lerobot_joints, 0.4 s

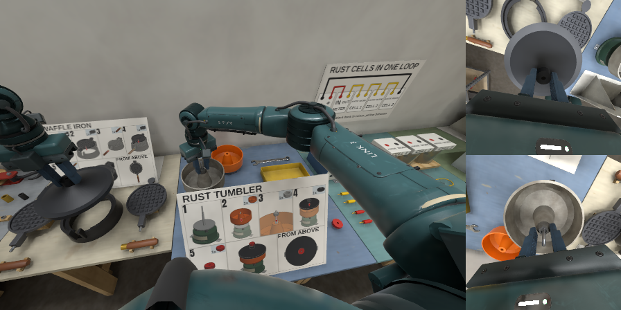R joints 86 9 -96 62 -91 82 -151, 554 -34 181, 0 0 -100, -41 91 0, 26. L joints 118 51 -122 92 -73 79 34, 497 306 289, 1 0 -100, -1 -100 0, 27. Torso joints 460. Base. Head -16 41. Camera 111 -23 617, 73 -21 -66, -27 -96 0
{"right_j1.pos": 85.8, "right_j2.pos": 9.1, "right_j3.pos": -96.2, "right_j4.pos": 61.9, "right_j5.pos": -90.7, "right_j6.pos": 81.9, "right_j7.pos": -151.0, "right_grip.pos": 24, "left_j1.pos": 117.8, "left_j2.pos": 50.8, "left_j3.pos": -122.2, "left_j4.pos": 91.7, "left_j5.pos": -73.0, "left_j6.pos": 79.4, "left_j7.pos": 34.1, "left_grip.pos": 25, "t1.pos": 460.4, "forward.pos": 0.0, "left.pos": 0.0, "turn_left.pos": 0.0, "pan.pos": -15.9, "tilt.pos": 40.9}

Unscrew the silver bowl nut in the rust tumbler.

{"right_j1.pos": 85.8, "right_j2.pos": 9.0, "right_j3.pos": -96.1, "right_j4.pos": 61.7, "right_j5.pos": -90.8, "right_j6.pos": 82.1, "right_j7.pos": -128.5, "right_grip.pos": 24, "left_j1.pos": 117.9, "left_j2.pos": 50.9, "left_j3.pos": -122.2, "left_j4.pos": 91.8, "left_j5.pos": -73.0, "left_j6.pos": 79.5, "left_j7.pos": 34.2, "left_grip.pos": 1, "t1.pos": 460.4, "forward.pos": -0.1, "left.pos": 0.1, "turn_left.pos": 0.0, "pan.pos": -15.9, "tilt.pos": 40.9}
